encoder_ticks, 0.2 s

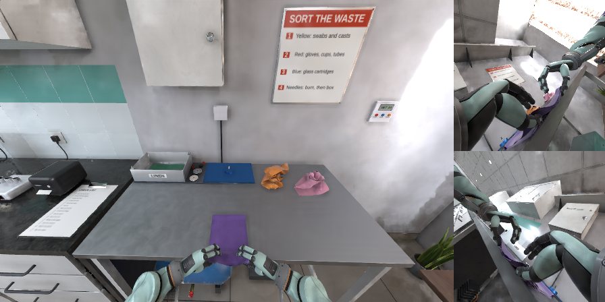R joints -1 26 -29 105 123 -30 -87, 375 -44 26, 43 68 -59, 32 49 81, 26, tips 13 20 104, 18 58 105, 3 58 105. L joints -4 21 -23 105 119 -37 -82, 376 47 27, 44 -69 -58, -31 49 -82, 22, tips 13 -22 104, 17 -57 105, 4 -56 105. Torso joints 333. Base. Head 1 27. Camera 107 2 599, 87 2 -50, 2 -100 0
2034,2342,1724,3246,3448,1706,1058,26,13,20,104,18,58,105,3,58,105,2006,2284,1786,3240,3398,1621,1113,22,13,-22,104,17,-57,105,4,-56,105,333,0,0,2048,2064,2357

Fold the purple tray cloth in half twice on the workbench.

2035,2341,1724,3243,3449,1705,1057,24,13,20,104,18,58,105,3,57,105,2006,2284,1787,3240,3399,1621,1113,24,12,-21,104,17,-59,105,4,-57,105,333,0,0,2048,2065,2357
